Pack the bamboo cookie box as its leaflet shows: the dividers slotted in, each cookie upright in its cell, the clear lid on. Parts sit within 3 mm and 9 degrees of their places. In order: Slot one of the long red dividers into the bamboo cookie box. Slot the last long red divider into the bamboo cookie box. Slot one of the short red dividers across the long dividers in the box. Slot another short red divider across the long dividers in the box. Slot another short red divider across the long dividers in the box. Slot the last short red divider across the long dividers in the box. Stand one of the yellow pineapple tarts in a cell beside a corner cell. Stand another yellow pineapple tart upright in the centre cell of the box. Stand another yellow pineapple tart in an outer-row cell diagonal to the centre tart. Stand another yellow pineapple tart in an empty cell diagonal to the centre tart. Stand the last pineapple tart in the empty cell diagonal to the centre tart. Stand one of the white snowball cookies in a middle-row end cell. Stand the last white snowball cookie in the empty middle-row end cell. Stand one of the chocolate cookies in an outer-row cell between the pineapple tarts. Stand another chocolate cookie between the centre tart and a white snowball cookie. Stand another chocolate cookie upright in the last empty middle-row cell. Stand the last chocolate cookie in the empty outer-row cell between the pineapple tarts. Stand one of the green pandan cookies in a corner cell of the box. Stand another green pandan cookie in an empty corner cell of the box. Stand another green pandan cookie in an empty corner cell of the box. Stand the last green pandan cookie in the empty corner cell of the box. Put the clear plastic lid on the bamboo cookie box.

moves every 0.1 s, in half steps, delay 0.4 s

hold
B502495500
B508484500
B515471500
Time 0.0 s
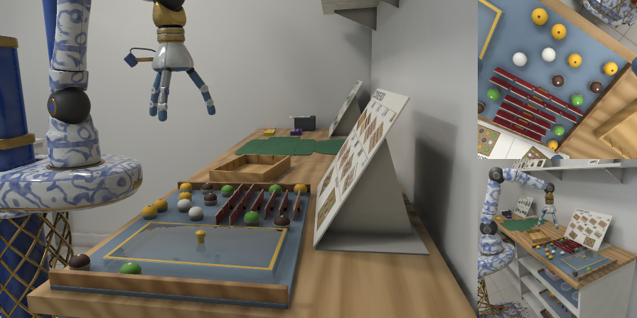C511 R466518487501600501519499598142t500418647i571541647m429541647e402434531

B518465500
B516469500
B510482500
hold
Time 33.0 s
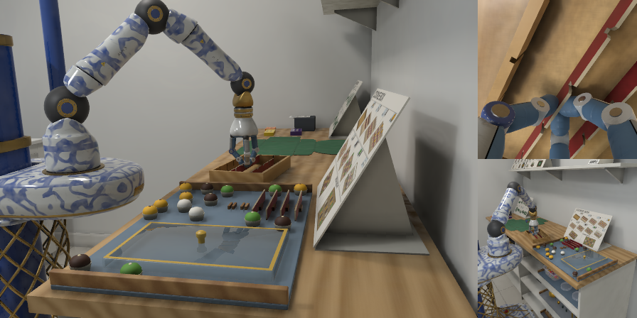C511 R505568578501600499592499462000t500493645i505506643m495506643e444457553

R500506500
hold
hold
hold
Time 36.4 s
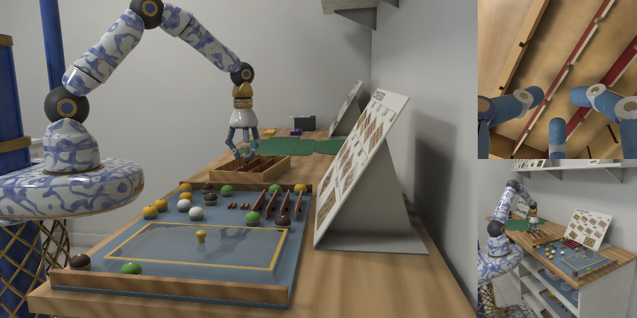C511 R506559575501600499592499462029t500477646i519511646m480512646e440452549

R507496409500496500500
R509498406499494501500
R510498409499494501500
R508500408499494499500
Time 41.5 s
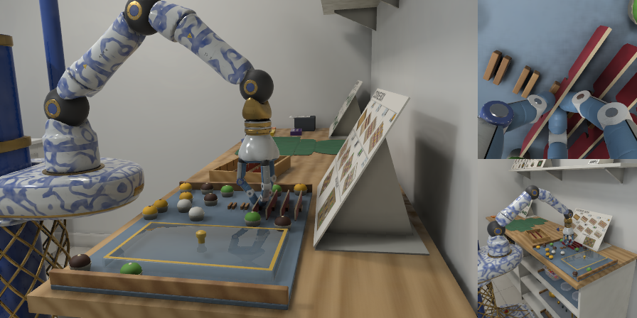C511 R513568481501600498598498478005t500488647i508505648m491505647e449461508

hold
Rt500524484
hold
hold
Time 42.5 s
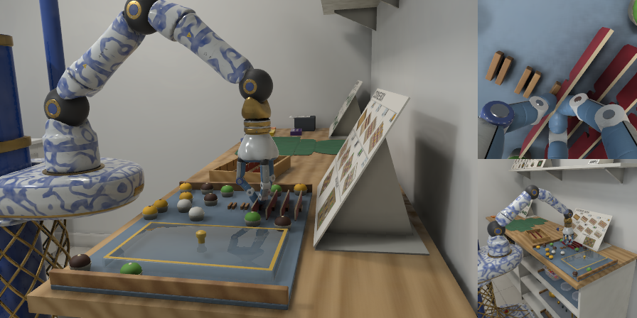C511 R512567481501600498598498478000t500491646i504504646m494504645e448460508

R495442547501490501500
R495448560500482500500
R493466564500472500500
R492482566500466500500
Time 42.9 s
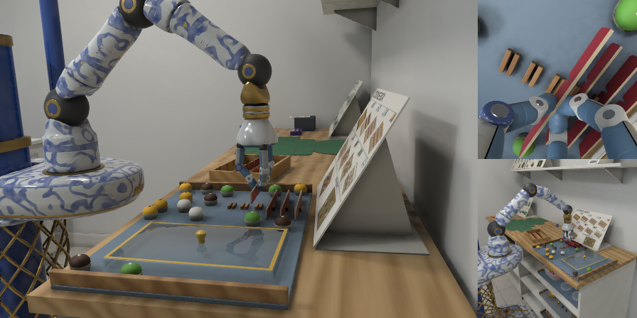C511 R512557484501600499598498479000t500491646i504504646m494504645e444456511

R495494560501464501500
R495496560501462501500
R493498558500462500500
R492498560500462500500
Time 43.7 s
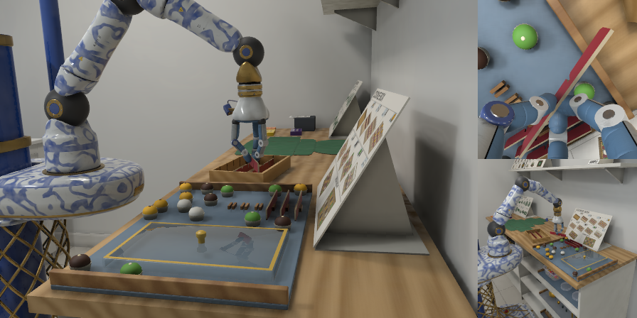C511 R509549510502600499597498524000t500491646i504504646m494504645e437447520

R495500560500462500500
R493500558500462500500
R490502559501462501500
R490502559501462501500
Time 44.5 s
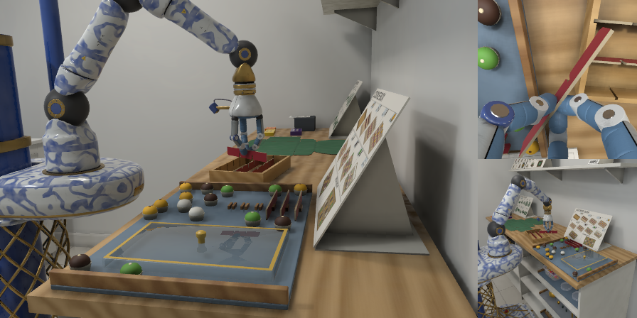C511 R505549535502600501570499572000t500491646i504504646m494504645e435445526

R493508556500470500500
R494518551500478500500
R495526541500488500500
R497530533503494500500
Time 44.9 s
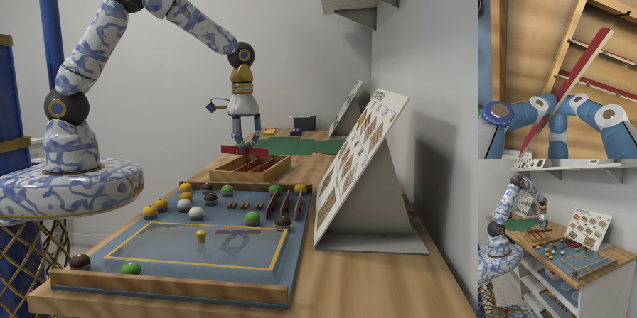C511 R504549548502600500549499587000t500491646i504504646m494504645e435445529

R497524521
R498516511500500500500
R497506506
hold
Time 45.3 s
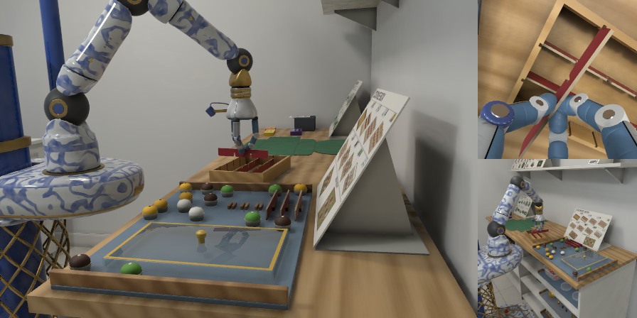C511 R503554557501600501539499592000t500491646i504504646m494504645e438447532

hold
hold
hold
R500504500500498500500
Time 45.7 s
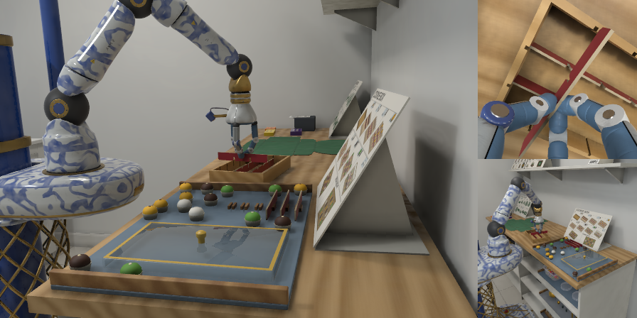C511 R502556558501600501539499592000t500491646i504504646m494504645e439448533

R501508501499498501500
R501514501499498501500
R501516501499498501500
R500514500499498501500
R500510503
hold
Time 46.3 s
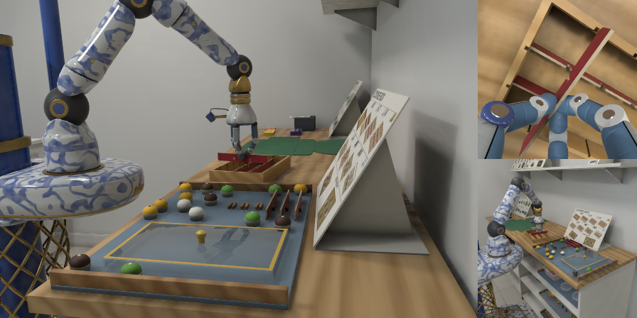C511 R502557559501600500538499593000t500491646i504504646m494504645e440449533

R500500500
hold
hold
hold
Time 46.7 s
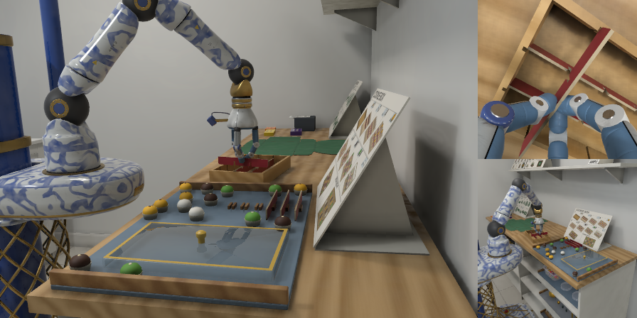C511 R502560559500600500537500593000t500491646i504504646m494504645e442450534

R499500501
R499502501
R500502500
R500504497
R500504497
R500504500
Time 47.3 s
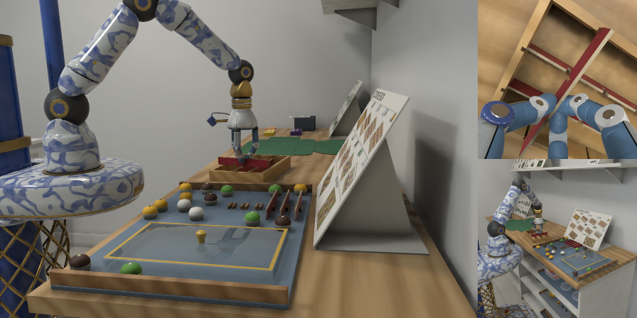C511 R502560559500600500537500593000t500491646i504504646m494504645e442450534

R499506501
R499506501
R500506500
R500508500
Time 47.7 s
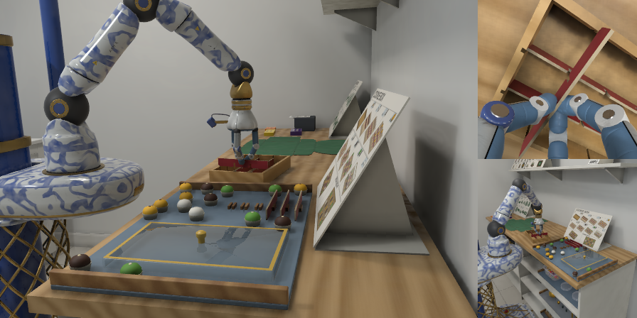C511 R502561559500600500537500593000t500491646i504504646m494504645e442451534

R500510500
R500510500
R500510500
R500510500
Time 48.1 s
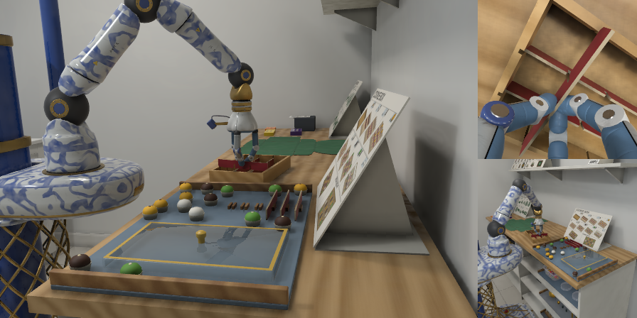C511 R502562559500600500537500593000t500491646i504504646m494504645e443451534

R500510500
R500510500
R500510500
R500498500
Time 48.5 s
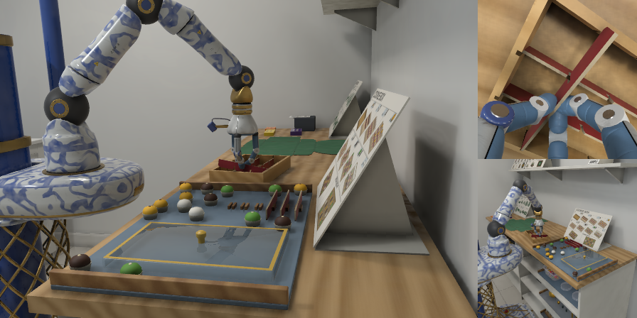C511 R502565559500600500537500593000t500491646i504504645m494504645e444452534

hold
R500500500
hold
hold
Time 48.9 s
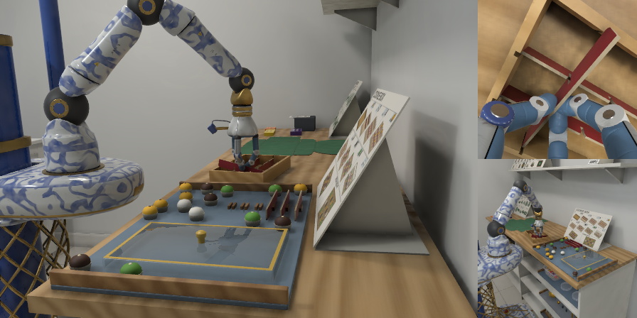C511 R502565559500600500537500593000t500492646i504504645m494504645e444453534

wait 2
R499496499
R500492497
R500494500
Ri473482474
R500500500500502497500
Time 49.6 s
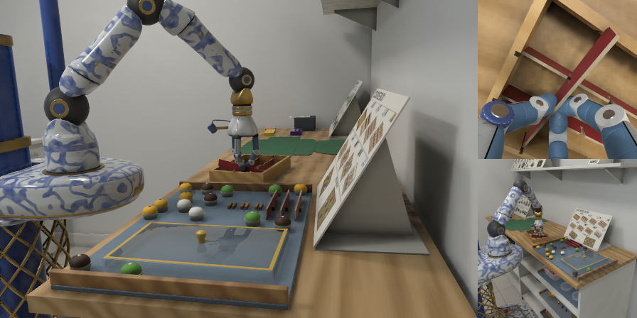C511 R502565559500600500537500593000t500492646i504504645m494504645e444452534

hold
R499500501498500496500
R499500501498500496500
R499502499498500496500
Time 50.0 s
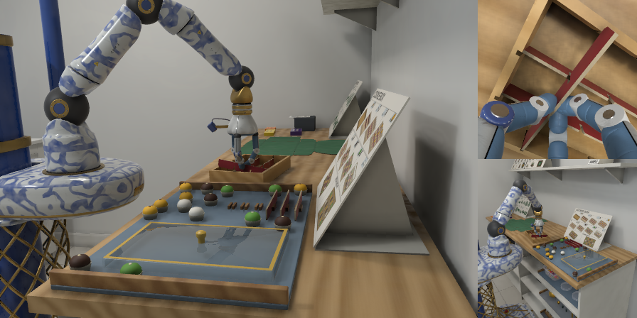C511 R502564559500600500537500593000t500492646i504504645m494504645e443452534

R499504499498500496500
R500504500497500494500
hold
hold
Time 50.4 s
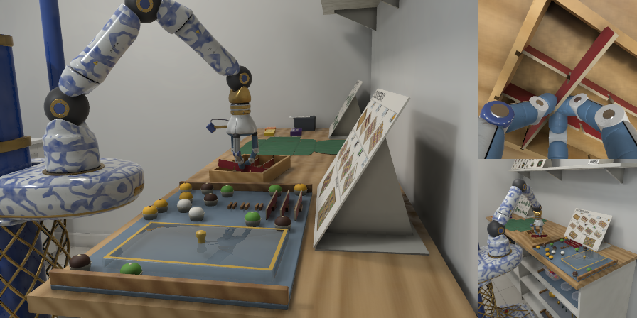C511 R502564559503600499537500593000t500492646i504504645m494504645e442451535

R500500500500500497500
R500498500
R500496500
hold
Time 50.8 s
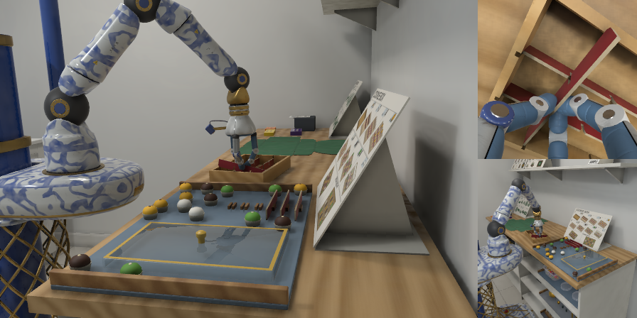C511 R502565559505600498537500593000t500492646i504504645m494504645e442451535

R501498501500502500500
hold
hold
R500502500
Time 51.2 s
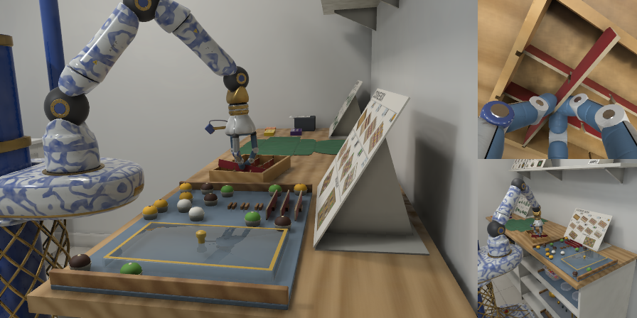C511 R502564559506600498537500593000t500492646i504504645m494504645e441450535

R500504500
R500506500
hold
R500504500
hold
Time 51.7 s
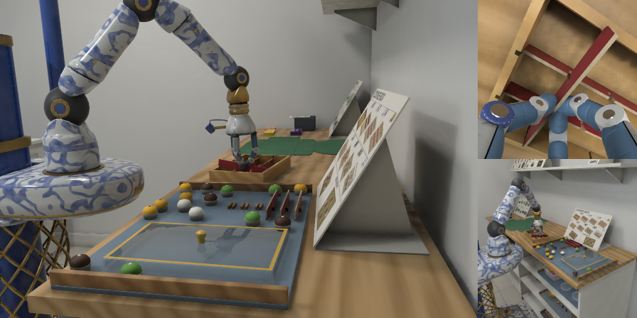C511 R503564559506600498538500592000t500491646i504504645m494504645e442450536

R499504501
hold
hold
hold
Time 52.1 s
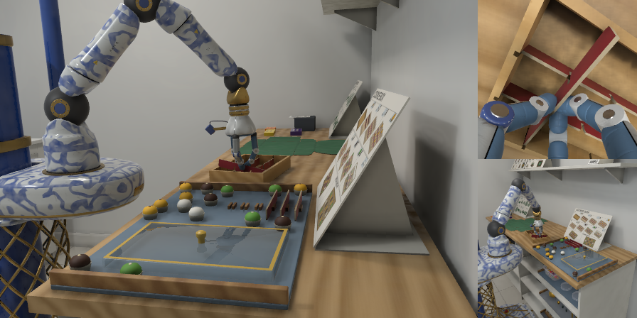C511 R503565559506600498538500592000t500491646i504504645m494504645e442451536

R501498501
R499496501
R499492501
R500490500
R501492499
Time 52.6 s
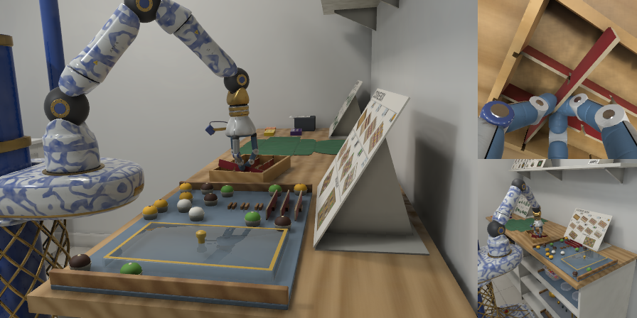C511 R502565559506600498538500592000t500491646i504504645m494504645e442451536

R501496499500502500500
hold
hold
hold
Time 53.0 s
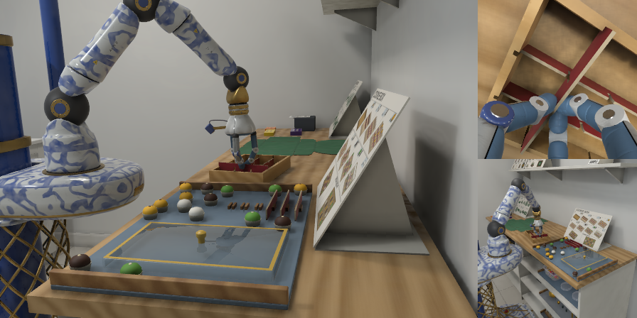C511 R502564559506600498538500592000t500491646i504504645m494504645e441450536

R500502500
R500504500500498500500
R499506501
R499508501
R500508500
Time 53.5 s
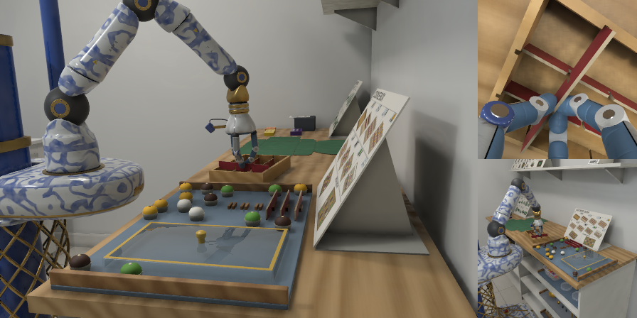C511 R503564559506600498539500592000t500491646i504504645m494504645e441450536

R501508499
R501508499
R500510500
R500510500
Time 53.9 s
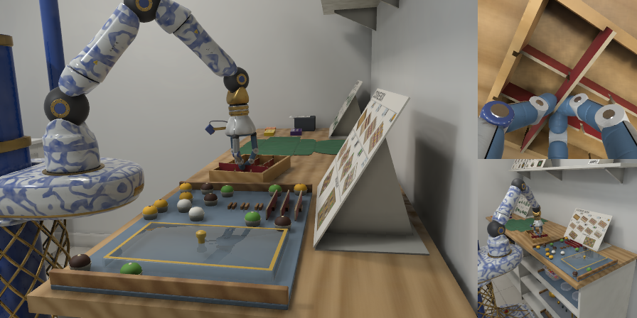C511 R502565559506600498538500593000t500491646i504504645m494504645e442451536

R500510500
R500508500
R499506499
R499506499
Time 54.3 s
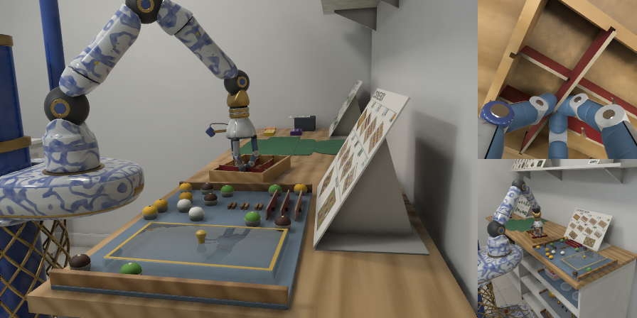C511 R503567559506600498538500593000t500491646i504504645m494504645e443452536

hold
R500504500
R499504501
hold
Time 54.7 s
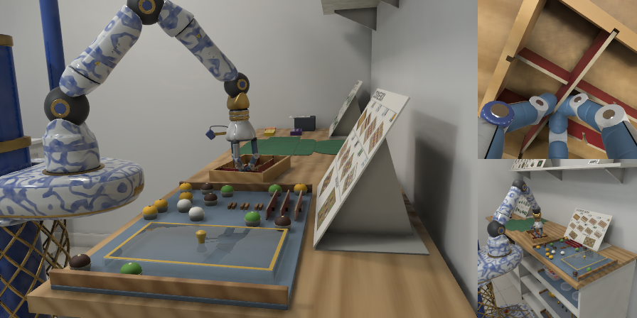C511 R503569559506600498538500593000t500491646i504504645m494504645e444452536

hold
hold
R500498500t500513493i485490489m516491489
Rt500501500i499500500m501500500
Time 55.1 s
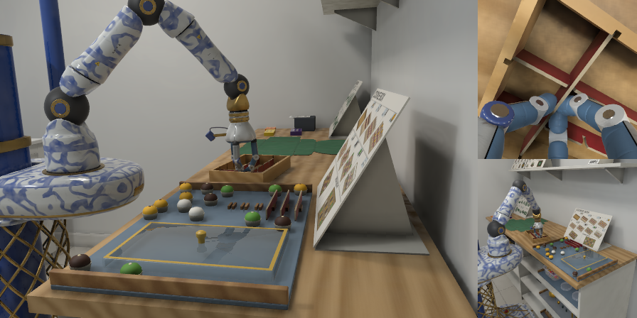C511 R502570559506600498538500592000t500491646i504504645m494504645e444453536

R501494501t500499500i501500500m499500500
R501490501t500499500i501500500m499500500
R501486501t500499499i501500499m499500499
R500484500t500498499i501501499m498501499
R499480501t500496499i505503500m496502500
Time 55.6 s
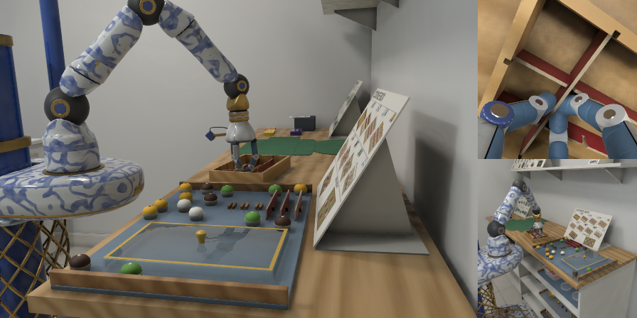C511 R503569559506600498538500593002t500489647i506506647m493506646e444452536

R499474501t500495500i506502501m495502501
R499472501t500497501
R501472501t500500501
R501482501i502500500
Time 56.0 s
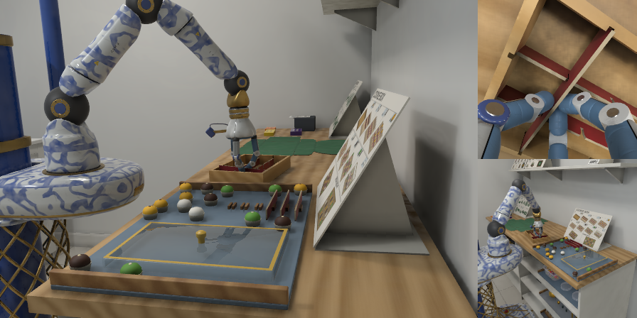C511 R503566559506600498538500592007t500486646i508506646m491506645e442451536

hold
hold
hold
R503492494t500495500i505503500m495503500
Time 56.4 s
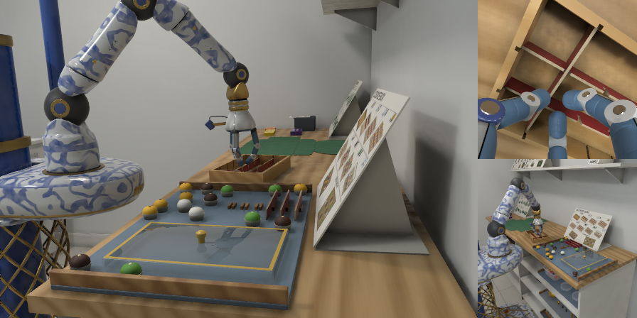C511 R503561560506600498538500592014t500484647i513508647m487508646e440449536

R504484487t500492500i507504500m493504500
R505474477500502500500
R507468466500506500500
R510466450500514500500i501501500
R514470440500524503500
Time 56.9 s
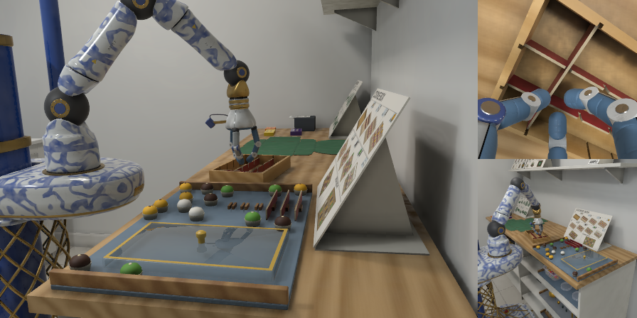C511 R503559559506600498538500593022t500480647i517509646m484510646e439448535

R515482433500530503500
R514496431501534501500
R512502433500536500500
R514500434500536500500
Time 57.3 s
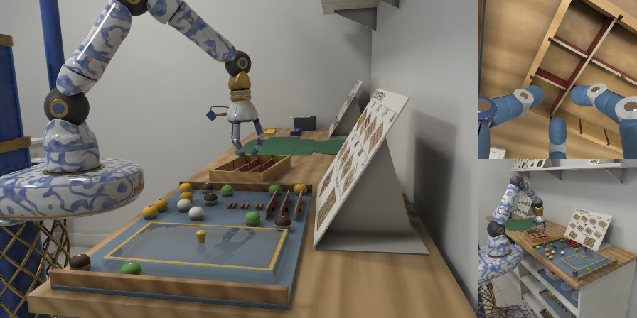C511 R505552549505600497547500588030t500477647i520512647m480512646e437446531

R516500434500536500500
R515500433501536501500
R512500436501536501500
R512500436500536500500
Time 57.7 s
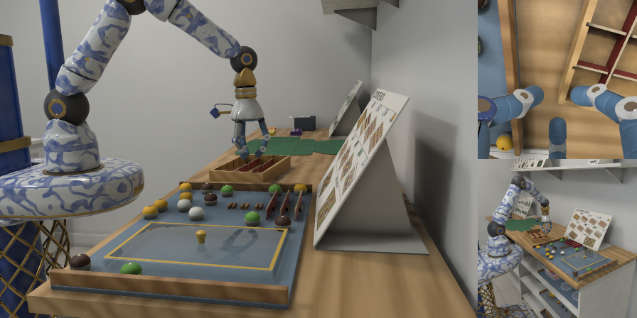C511 R508552535504600497568500574030t500477647i520512647m480512646e438447527

R514500434500536500500
R515500433500534500500
R515500436501534499500
R514500437501536499500
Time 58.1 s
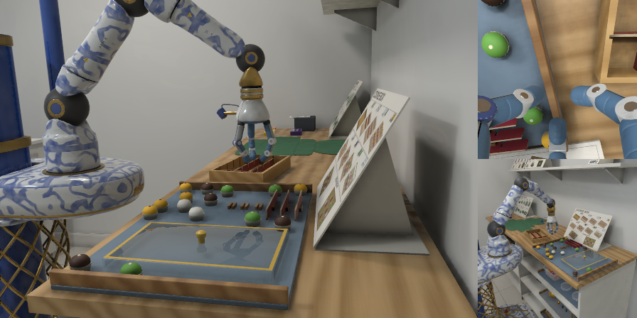C511 R511552521502600497585500553030t500477647i520512647m480512646e440449523

R514500437501536499500
R515502436500536500500
R514500434500536500500
R511502434501536499500
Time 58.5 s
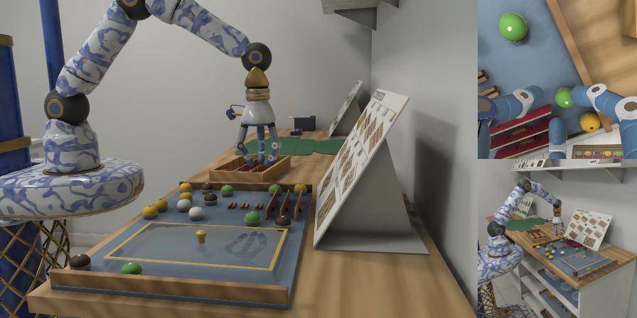C511 R515552507502600498595499530030t500477647i520512647m480512646e442452519

R511502434501536499500
R511506434501534499500
R513522441501530499500
R509540451500526500500
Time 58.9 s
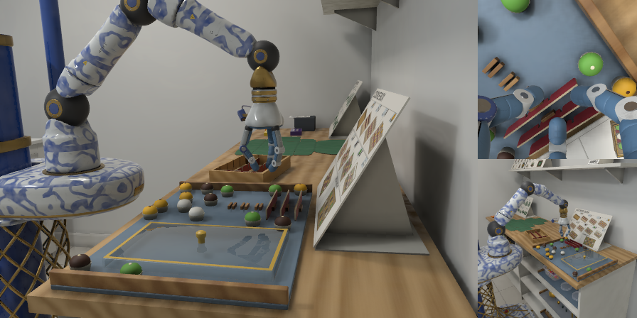C511 R518552494501600498600499504030t500477647i520512647m480512646e446456514

R506550470500516500500
R504548487
R500536497499502499500
R497522500
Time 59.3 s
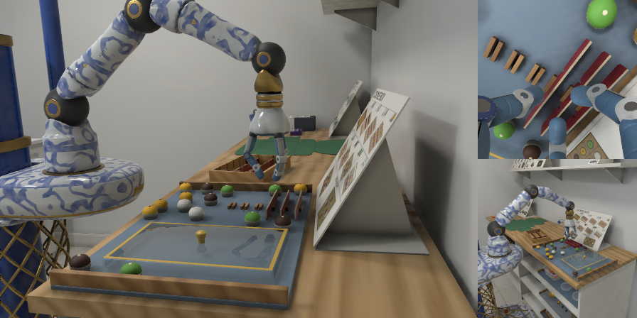C511 R520557481501600499598499481030t500477647i520512647m480512646e450462508

R497512500
R500504500
hold
hold
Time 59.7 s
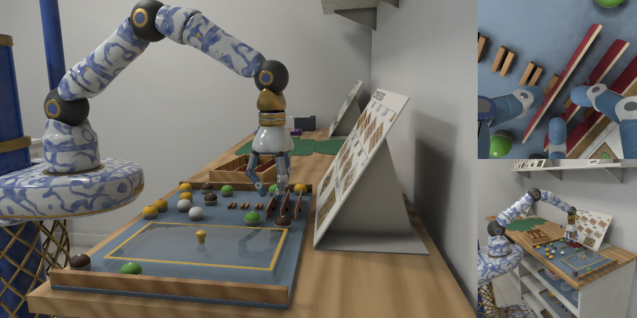C511 R520565479501600499598499478030t500477647i520512647m480512646e452466507

R499502501
R497508503
R500512503
R501514501
R500510500
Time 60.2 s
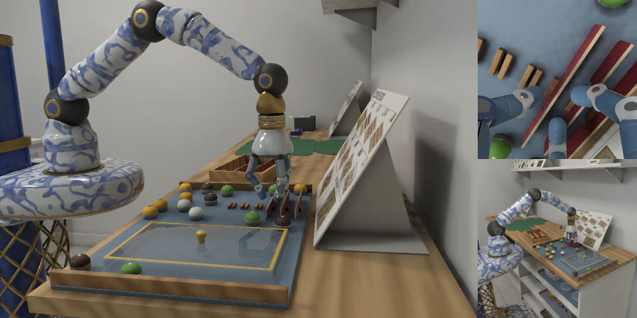C511 R520566479501600498598499478030t500477647i520512647m480512646e452466507

R499506501
hold
R500500500
hold
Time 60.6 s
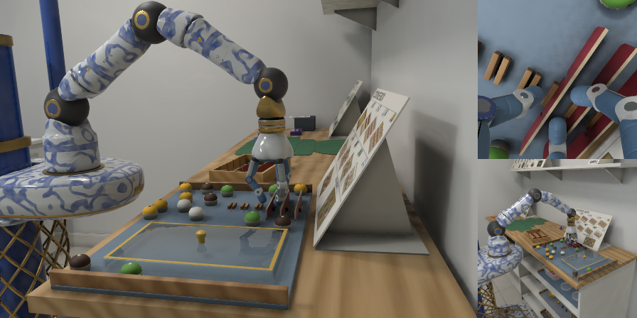C511 R520568480501600498598499478030t500477647i520512647m480512646e453467507

hold
Rt500503500i498499500m502499500
Rt500506500i496497500m504498500
hold
Rt500506500i496497500m504498500
Rt500506500i495498500m504497500
Rt500506500i495498500m504497500
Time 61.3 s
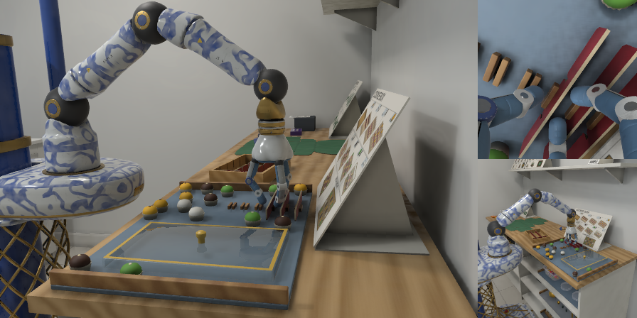C511 R520568480501600498598499478028t500478647i519511647m481511646e453467507

Rt500506500i495498500m504497500
Rt500506500i495497500m504498500
Rt500506500i495497500m504498500
Rt500500499i495497500m505497500
